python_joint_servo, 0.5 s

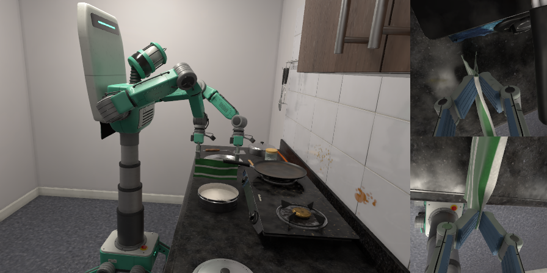R joints 121 -14 44 97 -54 -56 82, 403 -5 134, 0 -26 -97, 0 -97 26, 4. L joints 106 -8 33 55 -19 -50 28, 624 -6 134, 0 -26 -97, -1 -97 26, 4. Torso joints 425. Base. Camera 535 -1476 612, -6 97 -23, 100 8 5
right.servo_j([2.112, -0.249, 0.777, 1.685, -0.947, -0.975, 1.423])
right.gripper.move(0.004)
left.servo_j([1.857, -0.146, 0.567, 0.966, -0.330, -0.872, 0.492])
left.gripper.move(0.004)
torso.move(0.425)
base.move(0.000, 0.000, 0.000)

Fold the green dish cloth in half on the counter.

right.servo_j([2.112, -0.249, 0.776, 1.686, -0.947, -0.974, 1.424])
right.gripper.move(0.000)
left.servo_j([1.858, -0.147, 0.567, 0.968, -0.331, -0.869, 0.494])
left.gripper.move(0.000)
